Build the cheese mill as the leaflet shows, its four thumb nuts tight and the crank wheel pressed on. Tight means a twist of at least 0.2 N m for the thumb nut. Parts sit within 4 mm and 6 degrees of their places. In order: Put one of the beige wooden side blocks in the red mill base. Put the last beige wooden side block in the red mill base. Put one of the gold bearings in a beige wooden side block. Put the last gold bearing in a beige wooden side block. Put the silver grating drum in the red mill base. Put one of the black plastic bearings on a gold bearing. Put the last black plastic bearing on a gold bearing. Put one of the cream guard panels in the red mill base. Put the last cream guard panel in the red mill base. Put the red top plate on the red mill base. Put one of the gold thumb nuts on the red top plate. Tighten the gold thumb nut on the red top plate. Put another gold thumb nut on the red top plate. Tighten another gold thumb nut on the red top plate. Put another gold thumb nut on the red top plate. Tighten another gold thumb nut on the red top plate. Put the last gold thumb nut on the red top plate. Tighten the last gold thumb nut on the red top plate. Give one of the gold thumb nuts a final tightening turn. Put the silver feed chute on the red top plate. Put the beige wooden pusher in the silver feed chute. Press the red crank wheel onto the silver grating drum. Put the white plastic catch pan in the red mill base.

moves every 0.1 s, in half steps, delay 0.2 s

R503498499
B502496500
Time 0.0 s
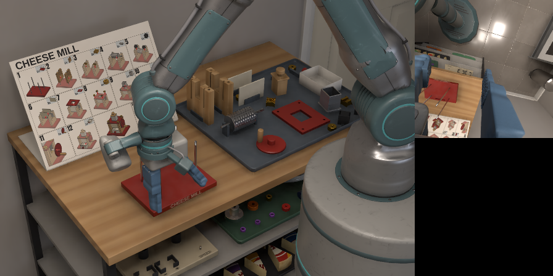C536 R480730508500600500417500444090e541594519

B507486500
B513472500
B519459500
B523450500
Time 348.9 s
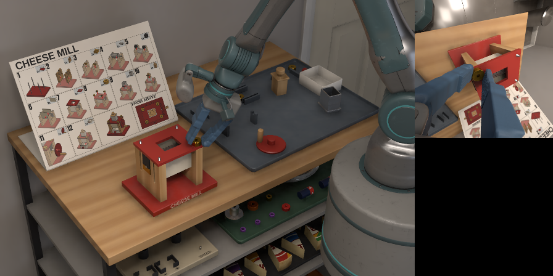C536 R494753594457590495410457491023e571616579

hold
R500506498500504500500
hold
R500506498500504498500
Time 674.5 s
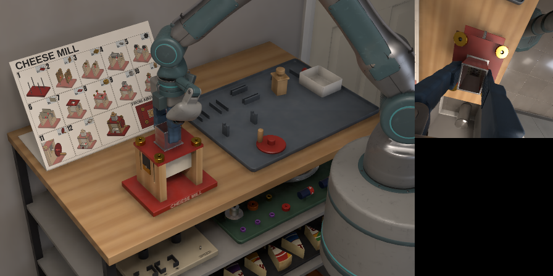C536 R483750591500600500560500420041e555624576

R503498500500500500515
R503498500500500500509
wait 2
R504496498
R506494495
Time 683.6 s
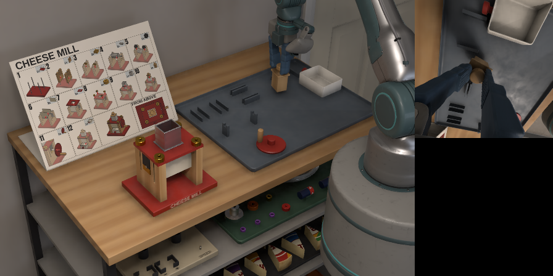C536 R562766705500600501559501419026e587640636

R453438438498522499500
R447446432498526499500
R449448433500526500500
R451446434499526502500
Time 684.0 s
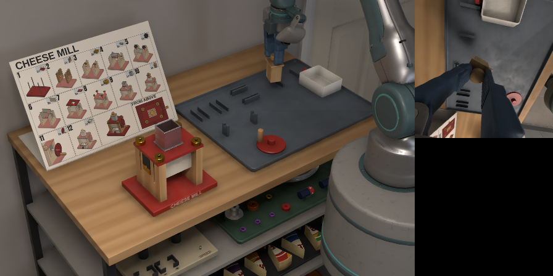C536 R553753693500600501546501411026e585630625

R452444433497526501500
R452444433498526499500
R452448432500528500500
R452448431499526502500
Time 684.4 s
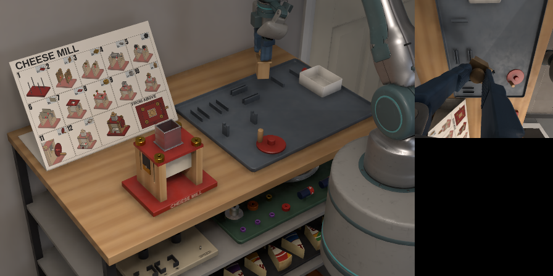C536 R543742680501600501528501404026e584623613

R453448431498526501500
R451452429498526500500
R446460427500526500500
R443472426500526500500
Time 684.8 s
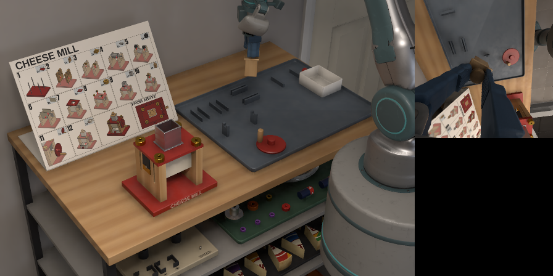C536 R532732666501600501509501400026e583617602

R442480425498524502500
R444482424498524502500
R447478420498524502500
R447478418500524500500
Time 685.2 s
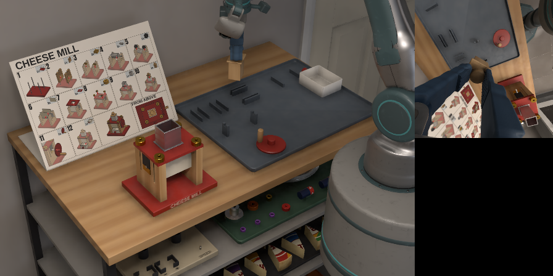C536 R520727650501600501491501400026e581615594

R447478420500524500500
R448480422498526502500
R450480423498526502500
R448480423498524501500
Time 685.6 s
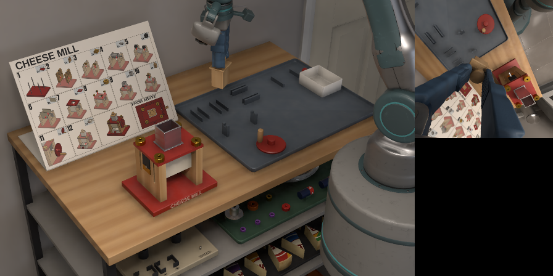C536 R509723634501600501473501404026e579614587

R445480421498524501500
R443482423498524501500
R445484423499524503500
R447490421499522503500
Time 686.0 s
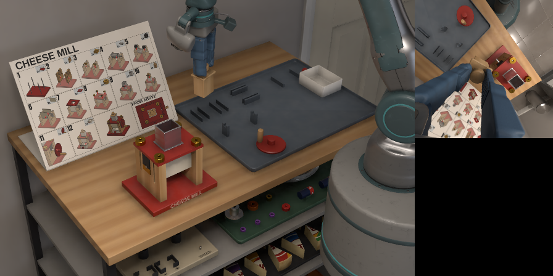C536 R497720618501600500456501410026e574614582

R446498420498520501500
R443506422498518501500
R444510427498516501500
R455510439498512501500
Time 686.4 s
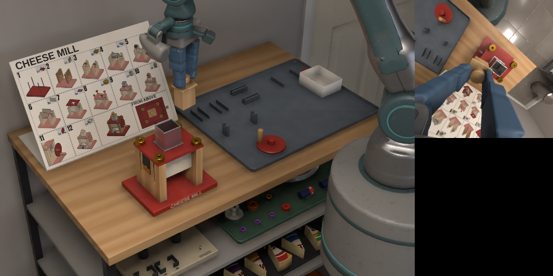C536 R484720601501600500443501418026e568617577

R470508455500508503500
R486502478
R498498494
R503496500500500500500
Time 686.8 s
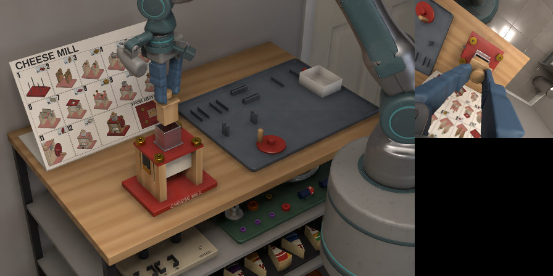C536 R477722592500600500438500422026e563619574

hold
hold
hold
hold
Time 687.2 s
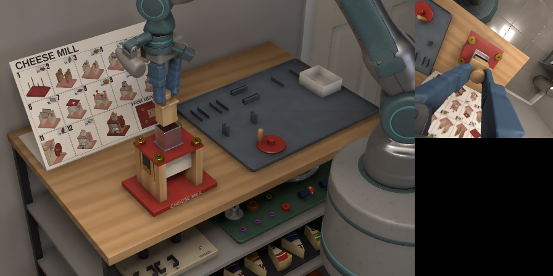C536 R477722592501600500438500422026e562619574

R506496501
R508496501
hold
hold
hold
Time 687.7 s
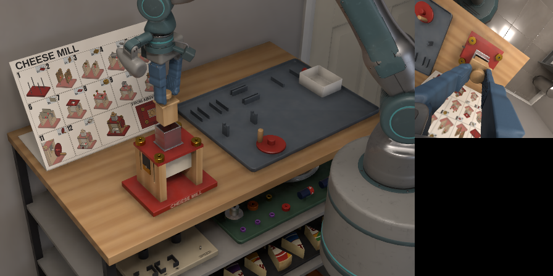C536 R477722592500600500438500422026e563619574

R503500500
R504504499
R504508499
R504508499
R504508499
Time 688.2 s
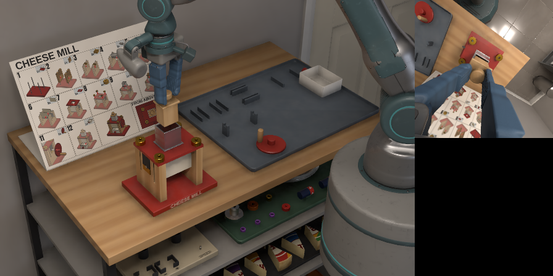C536 R477723592501600500438500422026e562619574

R504508499
R503508500
R503508500
R503508500
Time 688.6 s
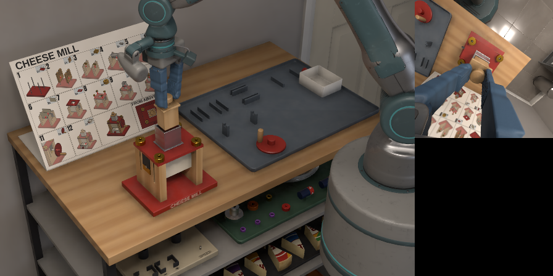C536 R478725592501600500438500422026e562620575

R504508499
R504508499
R504510499
R503510500
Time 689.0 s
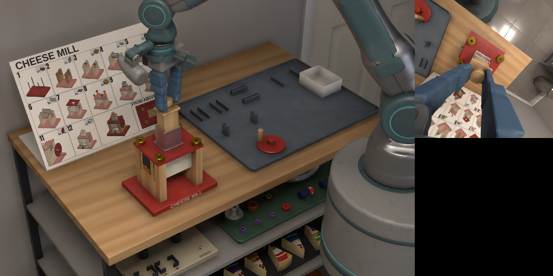C536 R478728592501600500438500422026e561620575

R502508499
R503508500
R503508500
R504508499
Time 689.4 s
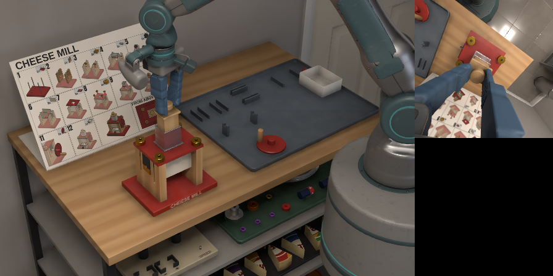C536 R477730592501600500438500422026e560621575

R503508498
R503510498
R503510500
R503508500
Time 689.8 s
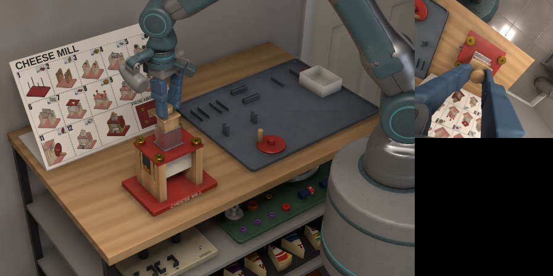C536 R478733592500600500438500422026e559622575

R504508499
R504508499
R504508499
R503508500
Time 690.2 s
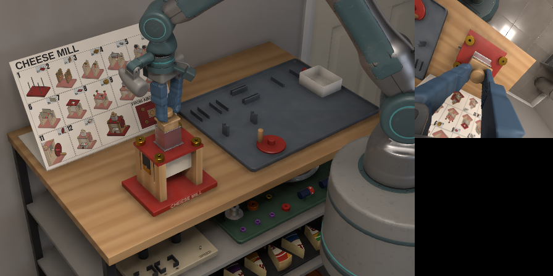C536 R478735592501600500438500422026e558622575

R503508500
R503506500
R503504500
R502502499
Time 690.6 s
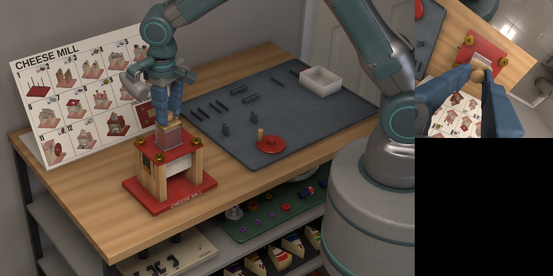C536 R478738592501600500438500422026e557623576

R503504498
R503504498
R504504499
R503496500
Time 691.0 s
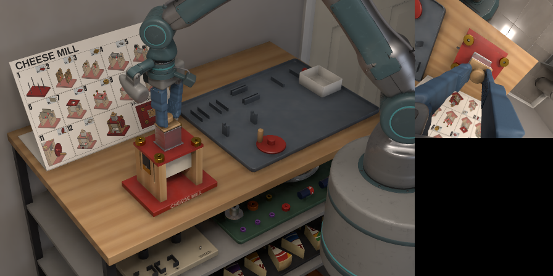C536 R478739592501600500438500422026e556624576

hold
hold
hold
hold
hold
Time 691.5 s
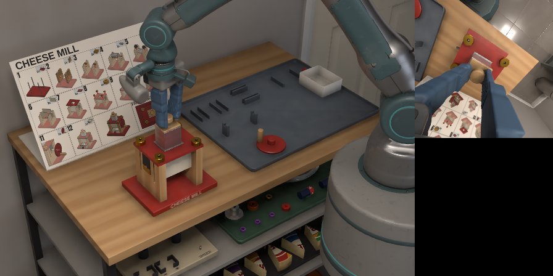C536 R478739592501600500438500422026e556624576

R504498499500500500514
R504498499500500500512
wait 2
R502496499
R500494497
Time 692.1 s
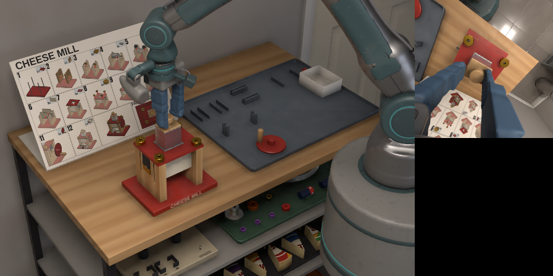C536 R478739592501600500438500422038e556624576

R499490496
R500478497
R502466499
R503458498
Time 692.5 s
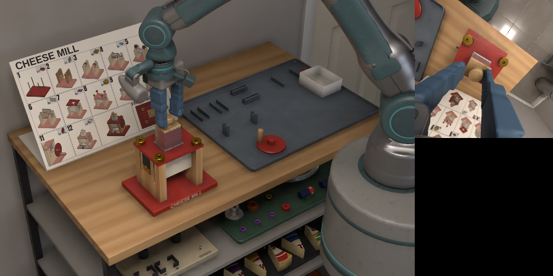C536 R477738592501600500438501422038e557623575

R503460498
R502472499
hold
hold
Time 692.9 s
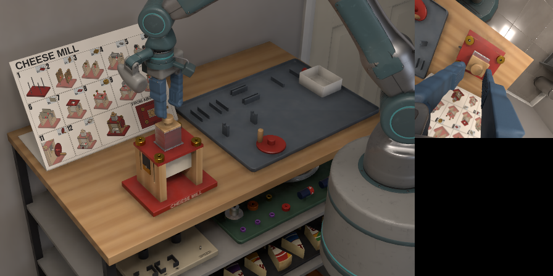C536 R477730591500600500438500422038e560621575

hold
R522492508500500500503
R542486521500500500503
R565480538500500500503
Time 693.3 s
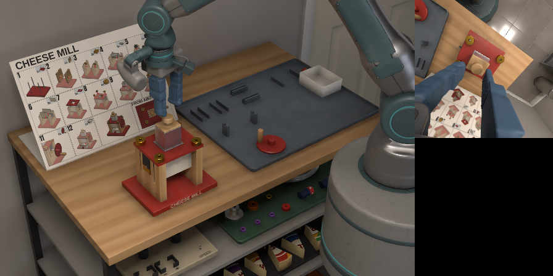C536 R478730592501600500438501422038e560621575

R581482548500500500503
R587496551500500500495
R585512550
R586526547
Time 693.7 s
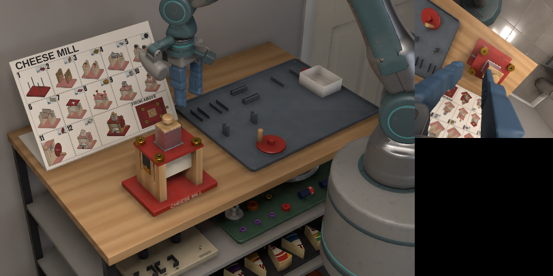C536 R493728601500600500438500422038e571615577

R586532547
R588536550
R587536551
R585538550
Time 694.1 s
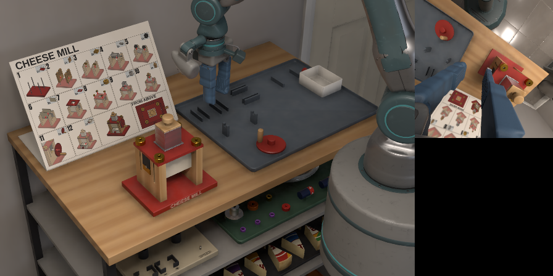C536 R510735611500600500438500422036e579612580

R583536549
R583534549
R583536549
R576550544502496499500
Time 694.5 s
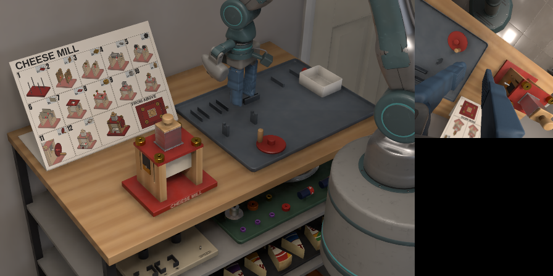C536 R527743622500600499438500422036e584612584

R567566539502492499500
R561574536502490499500
R558572534502490499500
R549558527502492499500
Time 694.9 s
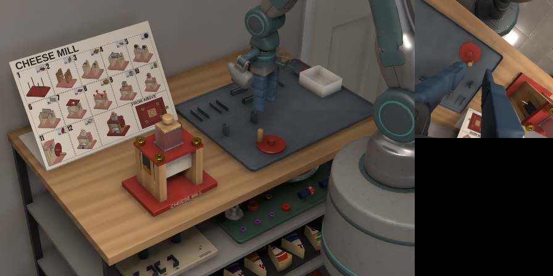C536 R541756631500600499441500419036e582614593

R538542520503494501500
R521522510
hold
R502498499500500500500
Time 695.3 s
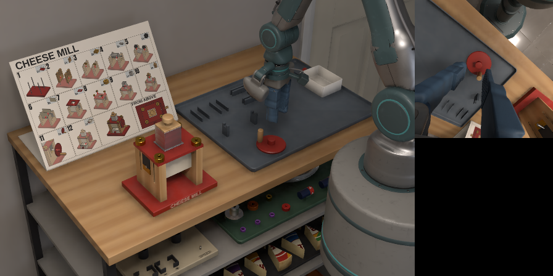C536 R549766635500600500445500416036e580618601

hold
hold
hold
hold
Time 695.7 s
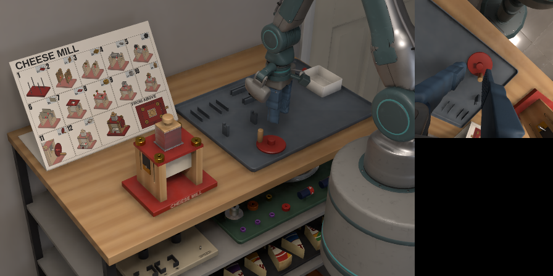C536 R549766635500600500445500416036e580618601

R499498498
hold
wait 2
R501506497500492500500
R499514498500484500500
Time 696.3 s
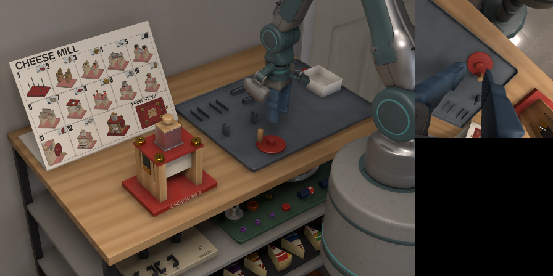C536 R549766635500600500445500416036e580618601

R497526499500476500500
R497532502500472500500
R499538498500472500500
R499538498500478500500
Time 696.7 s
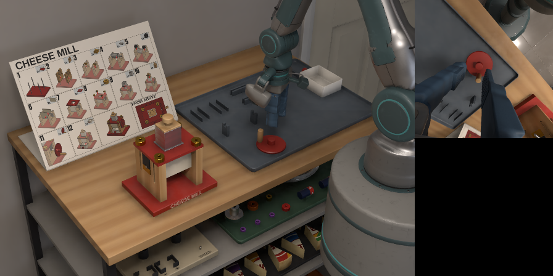C536 R548771635501600500459500409036e577621605

R501540497500486500500
R502540499
R502540499
R502540499
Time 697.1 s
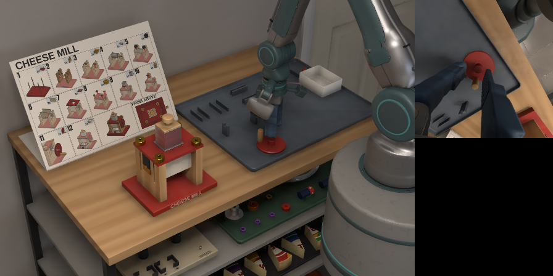C536 R548780635501600499469500405036e571627610

R503532503
R504522505
R503508503
hold
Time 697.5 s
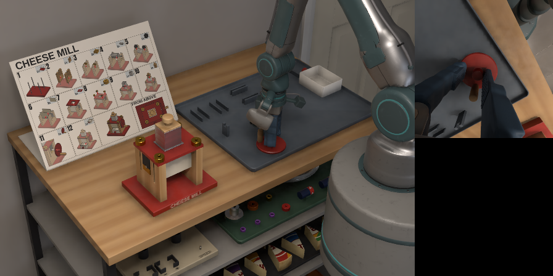C536 R548787636501600499469500405036e568632615

hold
R502500499502500499490
hold
hold
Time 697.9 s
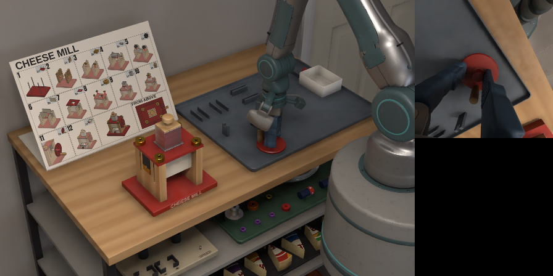C536 R548787636501600500469500405036e567632615

hold
R502498499500500500474
hold
hold
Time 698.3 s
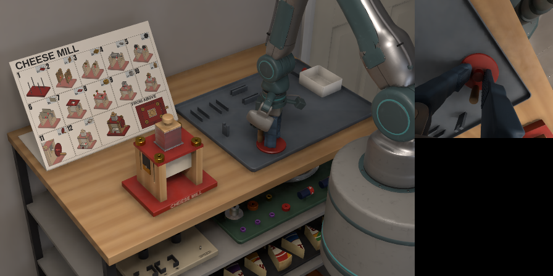C536 R548787636501600500469500405021e567632615

hold
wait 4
R501486497
R499470498
R499452496499502503500
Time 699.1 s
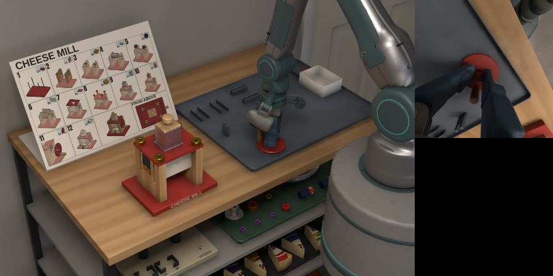C536 R548787636501600500469500405020e568631615

R496442493495502504500
R489446493486504509500
R480456492479508513500
R478462491474510518500
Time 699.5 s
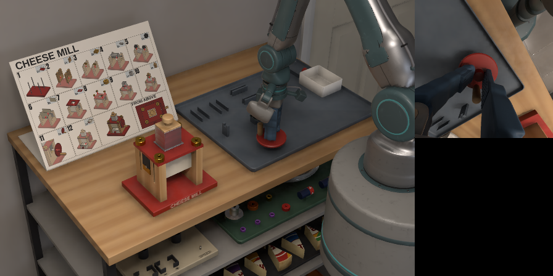C536 R547777635499600498468498405020e574625609

R475460491475510519500
R476460491476508520500
R476462492476508519500
R476462493474510519500
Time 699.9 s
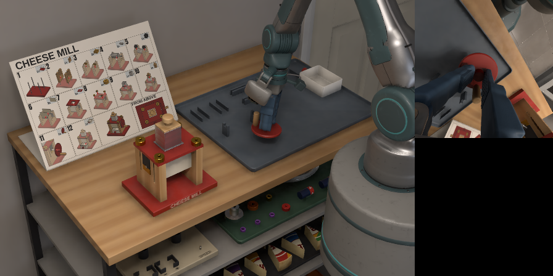C536 R542770634487597481463478410020e579623610

R474462492474510520500
R473468491476508518500
R473474490476508517500
R473480488476510518500
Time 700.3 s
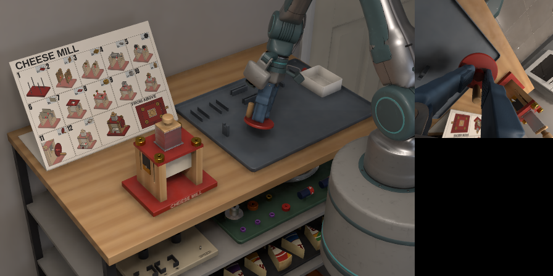C536 R537762632472590466462457418020e582623613

R471484487477510519500
R472482487476510519500
R472482488476508518500
R471480489475510518500
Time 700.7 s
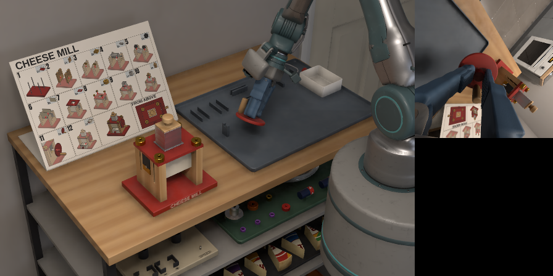C536 R531759630459579454464440429020e582627619

R471482488476510519500
R470480489475510518500
R473480490476508519500
R472480491475508519500
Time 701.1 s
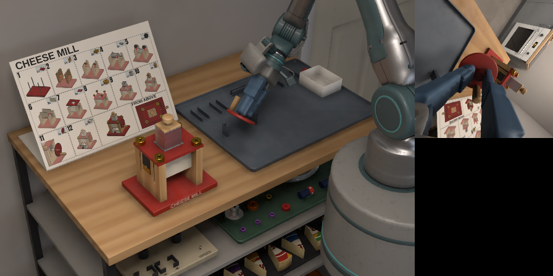C536 R525755628447564444468424443020e581631624

R472482489476510518500
R472490488475510518500
R473496487476510518500
R472500490475510518500
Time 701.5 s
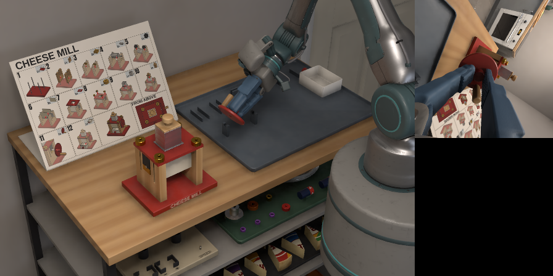C536 R518752626436546438475412460020e579638630

R472500489476510517500
R475500488476508518500
R474500489477508518500
R474500490475510518500
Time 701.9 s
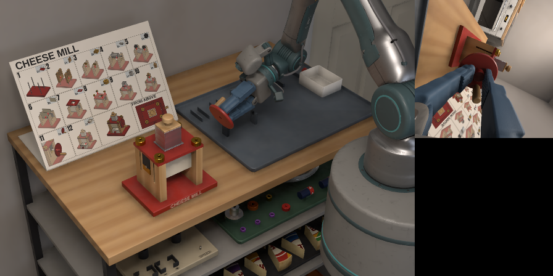C536 R512752624427526436485404478020e575648637

R475500488476510517500
R480500491480508514500
R487500494485506512500
R495498496
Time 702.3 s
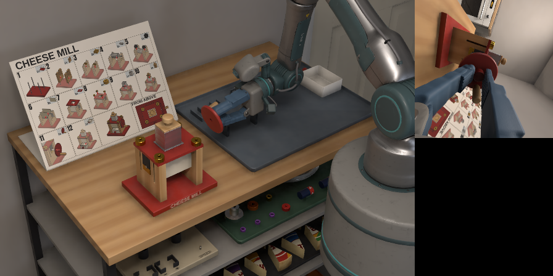C536 R507753622421506438496400495020e570658641

hold
R503496497500500500500
hold
hold
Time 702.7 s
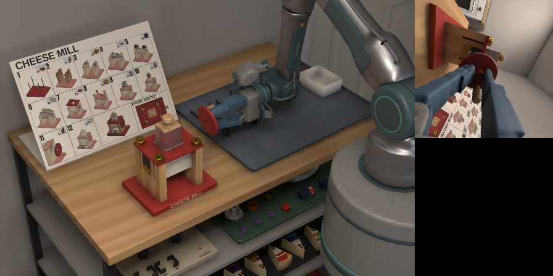C536 R505753622420500440500400500020e568660642

hold
R500504494499500502500
R500510487497500503500
R500518479494500507500
R499522475493500508500
